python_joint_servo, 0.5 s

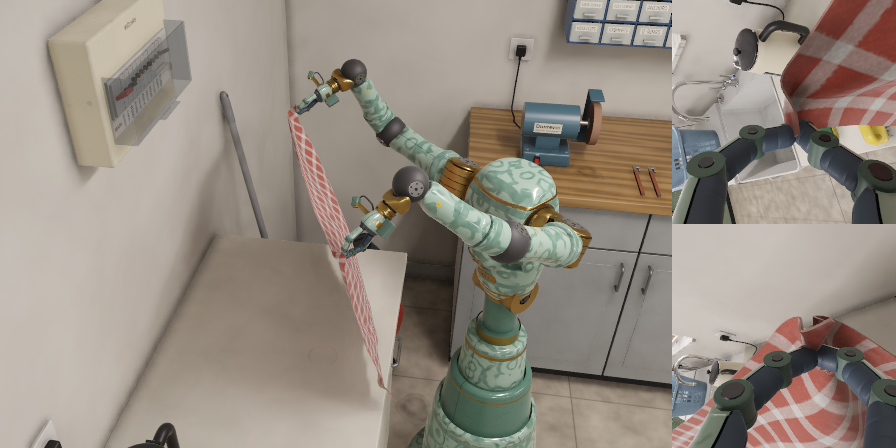R joints 115 91 -55 98 -98 81 -24, 339 -454 1373, 92 -12 -38, -38 -54 -75, 0, tips 0 10 92, 0 15 95. L joints 119 12 -66 43 67 -82 36, 581 89 1372, 76 -11 -65, -66 -16 -74, 0, tips 0 9 96, 0 0 92. Torso joints 439. Camera 1179 923 2169, -46 -67 -58, -82 57 -1
right.servo_j([2.014, 1.585, -0.958, 1.715, -1.703, 1.410, -0.426])
right.gripper.move(0.000)
right.move_thumb(0.000, 0.010, 0.092)
right.move_index(0.000, 0.015, 0.095)
left.servo_j([2.070, 0.215, -1.159, 0.748, 1.173, -1.424, 0.620])
left.gripper.move(0.000)
left.move_thumb(0.000, 0.009, 0.096)
left.move_index(0.000, 0.000, 0.092)
torso.move(0.439)

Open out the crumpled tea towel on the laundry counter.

right.servo_j([1.920, 1.253, -1.151, 1.148, -2.458, 0.750, -0.030])
right.move_thumb(0.000, 0.031, 0.065)
right.move_index(0.000, -0.025, 0.056)
left.servo_j([1.910, 0.081, -1.203, 0.729, 0.815, -0.653, 0.754])
left.move_thumb(0.000, -0.023, 0.067)
left.move_index(0.000, 0.030, 0.056)
torso.move(0.437)
